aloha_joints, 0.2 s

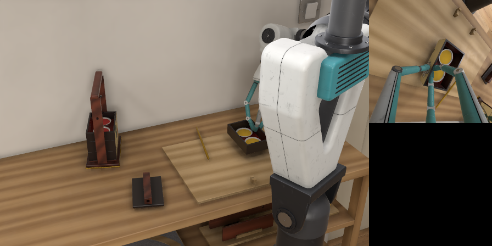R joints 27 71 -42 80 -83 80 111, 426 -415 60, -10 36 -93, 41 86 30, 0, tips 0 -8 198, 3 4 200, -4 3 199. Torso joints 499. Base. Camera -394 725 878, 61 -61 -50, -71 -70 -1
[0.473, 1.247, -0.726, 1.398, -1.449, 1.397, 1.936, 0.00, 0.000, -0.008, 0.198, 0.003, 0.004, 0.200, -0.004, 0.003, 0.199, 0.499, 0.000, 0.000, 0.000]

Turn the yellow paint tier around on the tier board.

[0.388, 1.308, -0.711, 1.457, -1.393, 1.272, 2.084, 0.24, 0.000, 0.016, 0.186, -0.029, -0.017, 0.179, 0.028, -0.016, 0.179, 0.499, 0.000, 0.000, 0.000]
